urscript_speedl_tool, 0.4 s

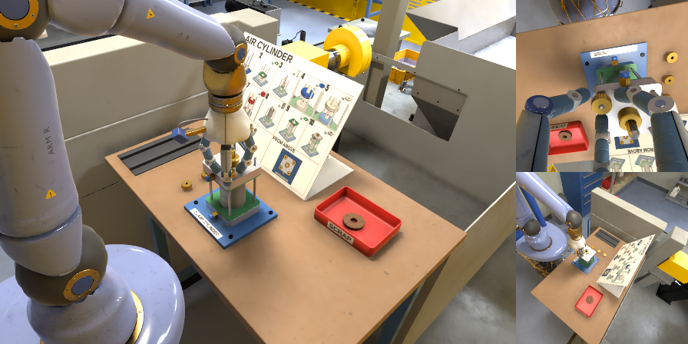R -47 482 586, 0 100 1, -2 -1 100, 36, tips 0 -26 146, 23 13 147, -22 12 147. Base. Camera 646, 2 64 77, 100 -3 0

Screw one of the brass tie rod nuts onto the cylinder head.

speedl(in_tool([0.000, 0.000, 0.001, -0.01, 0.01, -0.93]), a=5)
rq_move(191)
set_thumb([0.000, 0.000, 0.000])
set_index([0.000, 0.000, 0.000])
set_middle([0.000, 0.000, 0.000])
set_base([0.000, 0.000, 0.000])
